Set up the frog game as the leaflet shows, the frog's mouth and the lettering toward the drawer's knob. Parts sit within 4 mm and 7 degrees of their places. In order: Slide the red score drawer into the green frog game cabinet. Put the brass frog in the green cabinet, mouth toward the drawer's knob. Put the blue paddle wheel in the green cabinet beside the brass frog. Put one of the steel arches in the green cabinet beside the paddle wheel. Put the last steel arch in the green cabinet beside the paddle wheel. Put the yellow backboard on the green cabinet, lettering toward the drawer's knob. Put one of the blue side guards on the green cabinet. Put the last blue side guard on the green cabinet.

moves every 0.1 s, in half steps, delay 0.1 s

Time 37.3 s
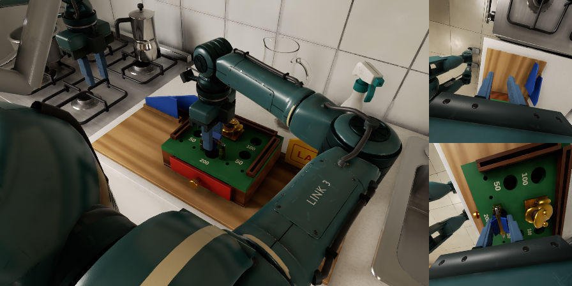C543 R502623379499600500556500583030e548570319 L431602413500600501556500583030e359551392

R500506500
R500508500
R500510500
R500510500
R500506500
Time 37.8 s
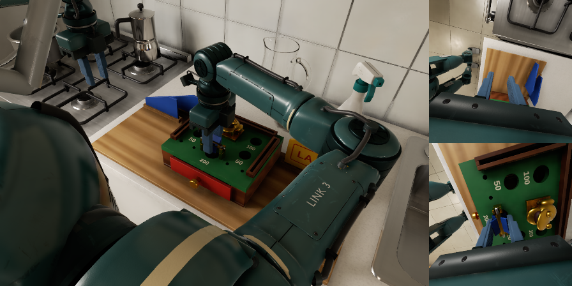C543 R502625379499600500556500583030e548571319 L431602413500600501556500583030e359551392

hold
hold
R500504500494498504500
R500506500491498508500
R500508500494500504500
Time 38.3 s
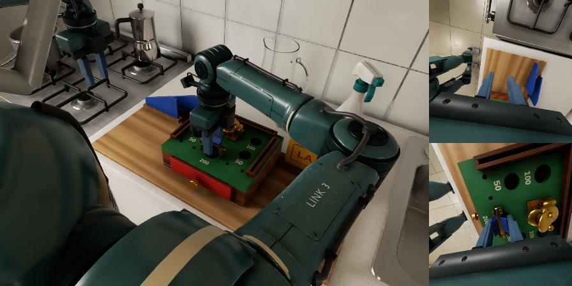C543 R502626379498600498556502583030e548572319 L431602413500600501556500583030e359551392

R500506500
hold
hold
R500504500500500500517
hold
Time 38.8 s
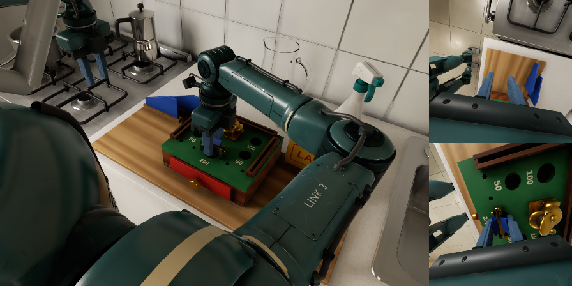C543 R502627379496600496555505583030e547573319 L431602413500600501556500583030e359551392

hold
hold
hold
hold
R500478500
R501456498500500500488
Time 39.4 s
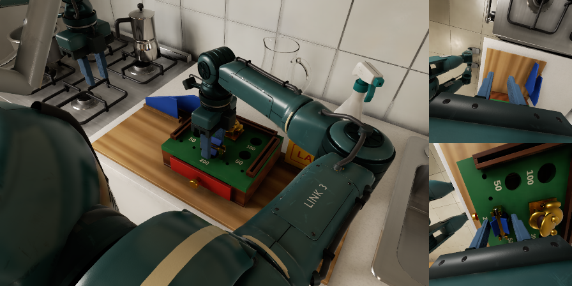C543 R502627379496600496555506583047e547573319 L431602413500600501556500583030e359551392

R506450489
R515458473
R534468448e542482457
R554478421501500498500e562482428
R561488405503500499500
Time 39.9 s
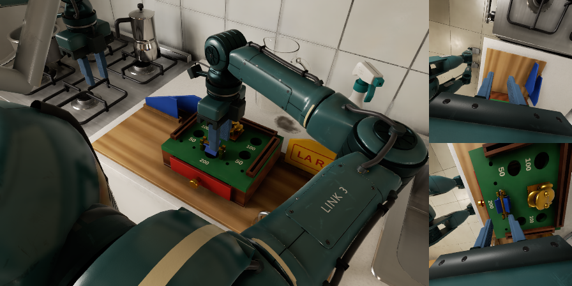C543 R507616370497600496555505583035e552568315 L431602413500600500556500583030e359551392

R563498401503500497500
R562508403
R561518406501500498500
R553534418503500499500
R542548436
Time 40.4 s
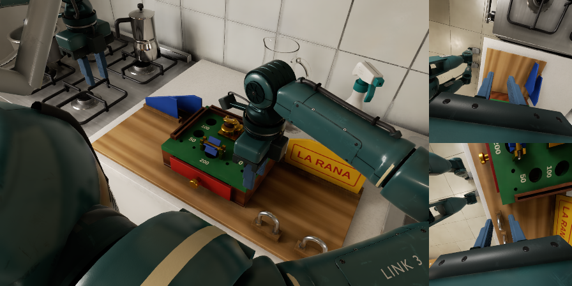C543 R523618345499600500556501583035e568568288 L431602413500600500556500583030e359551392

R524546466
R508536488
R501520498
hold
hold
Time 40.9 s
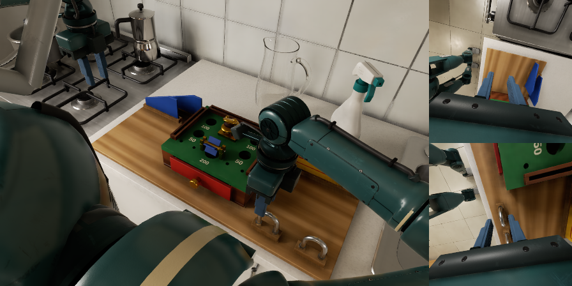C543 R528627338499600500556501583035e571572276 L431602413500600501556500583030e359551392

hold
R500522500
R500542500
R500554500
R502554501501500498500e497516503
R500546500
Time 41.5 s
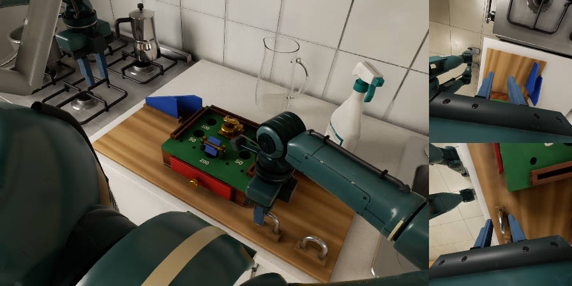C543 R528636338499600500556501583035e570576276 L431602413500600501556500583030e359551392

R500532500
R500516500
hold
hold
R500500500500500500466
hold
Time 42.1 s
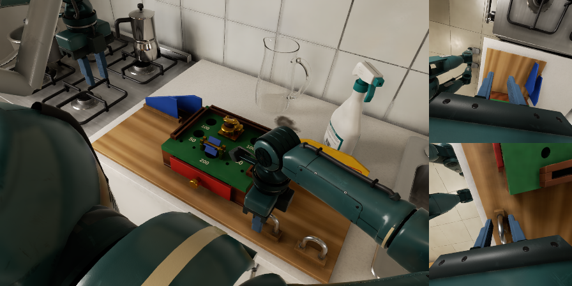C543 R528641338500600500556500583035e570578276 L431602413500600501556500583030e359551392

hold
hold
hold
hold
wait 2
R500484500
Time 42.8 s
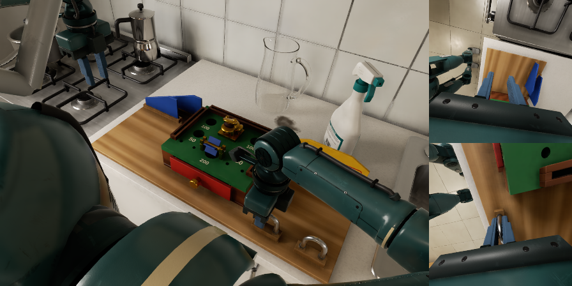C543 R528641338500600500556500583010e570578276 L431602413500600501556500583030e359551392

R500466500
R496450505
R490438511
R473422531
R454414548
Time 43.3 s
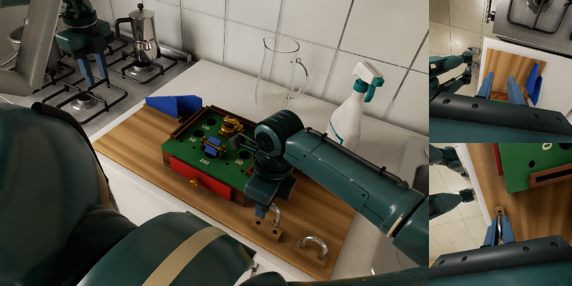C543 R527632340500600500556500583010e570574278 L431602413500600501556500583030e359551392

R440420564e473464592
R434430573e462460601
R427442579
R426450583
R423462586
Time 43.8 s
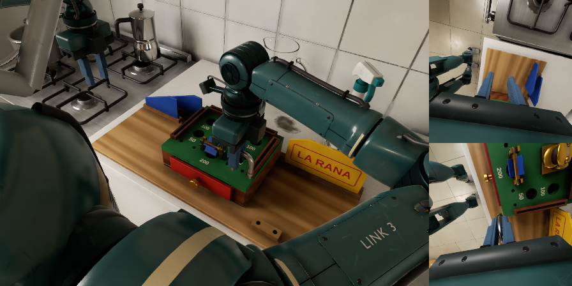C543 R511612357500600500556500583010e562565302 L431602413500600501556500583030e359551392

R420474587
R420488587
R425506587
R435536575e424506557
R449560559
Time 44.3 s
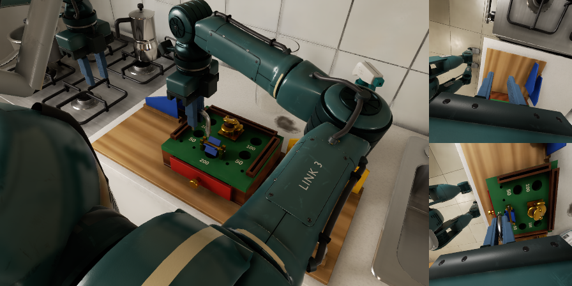C543 R490606380500600499556501583010e541561325 L431602413500600501556500583030e359551392

R471564537
R490556518
R501542504
R500530500
R500516500
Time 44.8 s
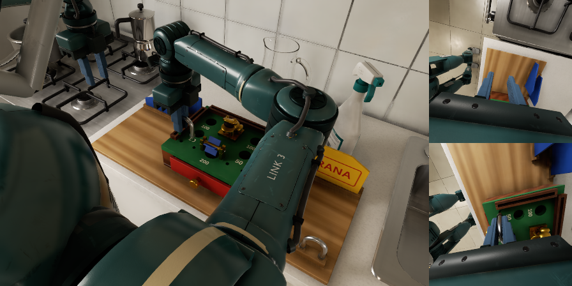C543 R483620389500600500556500583010e531567331 L431602413500600501556500583030e359551392

hold
hold
hold
R503502497
R505502497
R505504497
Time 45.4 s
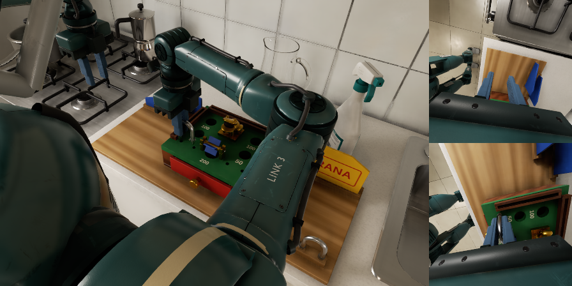C543 R483622389500600500556500583010e532569331 L431602413500600501556500583030e359551392

R503506499
R500506500
R500504500
hold
R500502500
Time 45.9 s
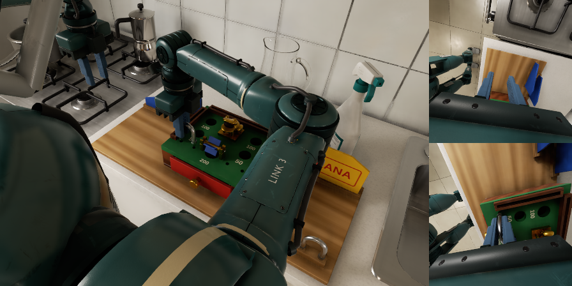C543 R484623388500600500556500583010e532569331 L431602413500600501556500583030e359551392

hold
hold
R500500500
R501502498
R501506498
R500508500
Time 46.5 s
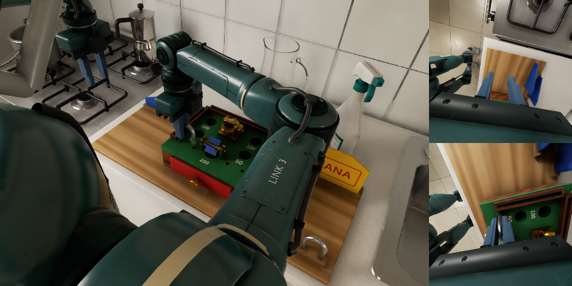C543 R484624388500600500556500583010e532570331 L431602413500600501556500583030e359551392

R500508500
R500510500
hold
hold
hold
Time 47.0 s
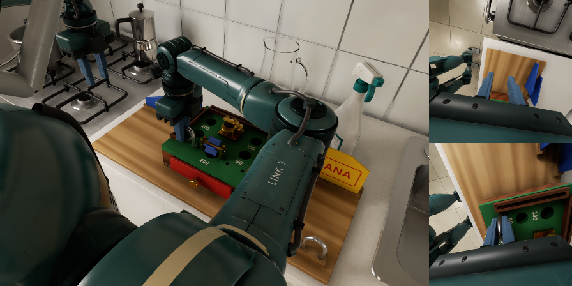C543 R484626388500600500556500583010e532571331 L431602413500600501556500583030e359551392

R500504500
R500508500
R500508500
R500506500
hold
hold
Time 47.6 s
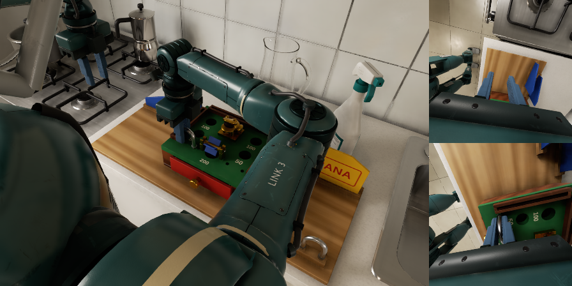C543 R484627388500600500556500583010e532572331 L431602413500600501556500583030e359551392

R500504500499500502516
hold
hold
R500500500
hold
hold
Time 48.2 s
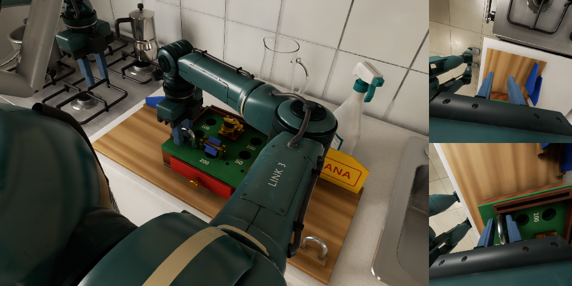C543 R484628388499600500556501583026e532572331 L431602413500600501556500583030e359551392

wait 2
R500476500
R500452500500500500508
R503438497
R510440489e512462496
R532452468
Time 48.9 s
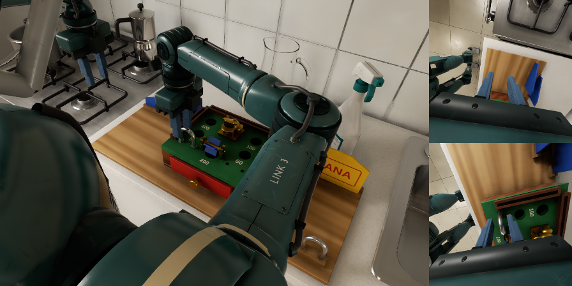C543 R484621388499600500556501583030e533568331 L431602413500600501556500583030e359551392

R556468447
R573484432
R580494424
R584504419
R584508419e574502411
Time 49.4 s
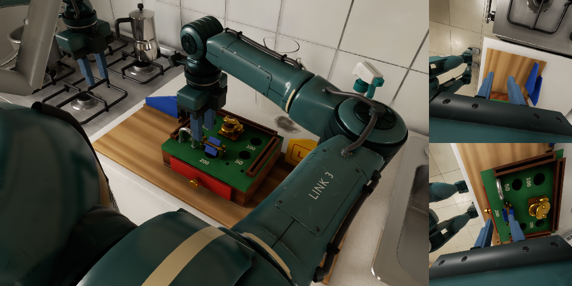C543 R499612374499600500556500583034e550564318 L431602413500600501556500583030e359551392

R584512419
R584514419
R582516418
R582516418
R582518420
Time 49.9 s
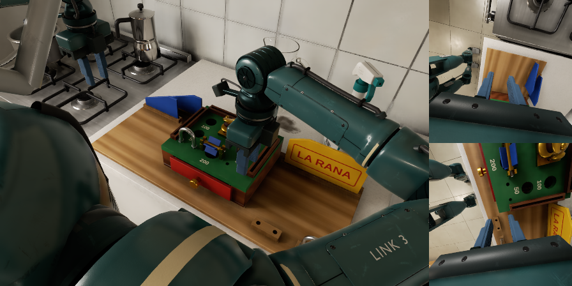C543 R521615352499600500556500583034e567567291 L431602413500600501556500583030e359551392

R582520420
R581524422
R577526427e504498394
R562528441
R546526456
